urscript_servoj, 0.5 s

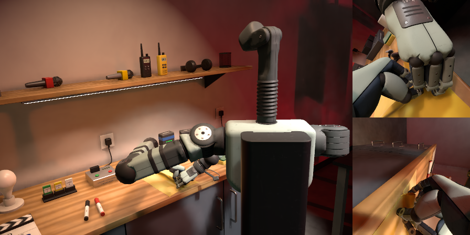R joints 80 -23 71 75 20 3 -149, 289 346 872, 41 51 -75, -77 64 1, 22, tips 12 16 105, 13 63 105, 6 37 62, -8 34 55. L joints 129 118 49 126 62 -1 -119, 317 358 872, 2 -1 -100, -77 64 -2, 0, tips 12 -23 104, 17 -35 103, 3 -36 104, -10 -39 102. Torso joints 744. Camera -874 138 1514, 95 18 -25, 17 -98 -6
servoj([1.3892, -0.4077, 1.2456, 1.3153, 0.3490, 0.0543, -2.6087]) # right
rq_move(187) # right
set_thumb([0.012, 0.016, 0.105]) # right
set_index([0.013, 0.063, 0.105]) # right
set_middle([0.006, 0.037, 0.062]) # right
set_ring([-0.008, 0.034, 0.055]) # right
servoj([2.2550, 2.0557, 0.8612, 2.2045, 1.0796, -0.0139, -2.0735]) # left
rq_move(255) # left
set_thumb([0.012, -0.023, 0.104]) # left
set_index([0.017, -0.035, 0.103]) # left
set_middle([0.003, -0.036, 0.104]) # left
set_ring([-0.010, -0.039, 0.102]) # left
set_torso([0.744])

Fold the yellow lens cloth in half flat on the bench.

servoj([1.3983, -0.4076, 1.2519, 1.3180, 0.3544, 0.0522, -2.6014]) # right
rq_move(230) # right
set_thumb([0.013, 0.026, 0.105]) # right
set_index([0.013, 0.054, 0.105]) # right
set_middle([0.006, 0.037, 0.061]) # right
set_ring([-0.008, 0.034, 0.056]) # right
servoj([2.2558, 2.0621, 0.8398, 2.1940, 1.0634, -0.0133, -2.0908]) # left
set_thumb([0.014, -0.030, 0.103]) # left
set_index([0.017, -0.034, 0.101]) # left
